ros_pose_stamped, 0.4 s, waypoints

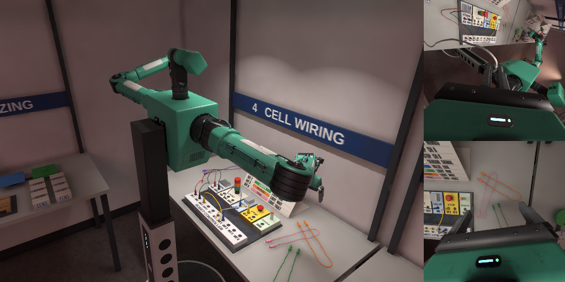R 434 -455 338, 34 8 -94, 22 -98 0, 110. L 312 479 662, -4 -75 -66, 4 -66 75, 12. Base. Camera -509 -1103 1089, 50 76 -42, 83 -55 -1
right_pose: {position: {x: 0.4343, y: -0.4547, z: 0.3378}, orientation: {x: -0.978, y: -0.109, z: -0.177, w: 0.020}}
right_gripper: {position: 0.1100}
left_pose: {position: {x: 0.3115, y: 0.4794, z: 0.6623}, orientation: {x: 0.912, y: 0.011, z: -0.029, w: 0.409}}
left_gripper: {position: 0.0117}
base: {forward: 0.0000, left: 0.0000, turn_left: 0.000}

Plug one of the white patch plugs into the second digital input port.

right_pose: {position: {x: 0.4345, y: -0.4549, z: 0.3377}, orientation: {x: -0.978, y: -0.109, z: -0.177, w: 0.020}}
left_pose: {position: {x: 0.3029, y: 0.4819, z: 0.6738}, orientation: {x: 0.910, y: 0.007, z: -0.032, w: 0.412}}
left_gripper: {position: 0.0000}
base: {forward: -0.0001, left: 0.0001, turn_left: 0.000}
